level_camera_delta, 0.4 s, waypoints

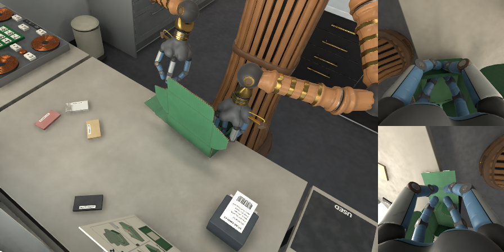R -14 765 879, -21 95 -25, 97 17 -15, 26, tips 0 -23 178, 22 0 178, 0 22 178, -23 0 178. L 221 813 609, -9 98 -15, 6 -15 -99, 9, tips 0 15 177, 13 2 177, -2 -14 177, -15 -2 176. Base. Camera 871, 7 78 63, 100 -10 0

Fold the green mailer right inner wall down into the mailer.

R484530548482504516520t500488500i513500500m500512500r488500500 L499505501500500500491t497478486i476484483m517526482r524517483 B500500500
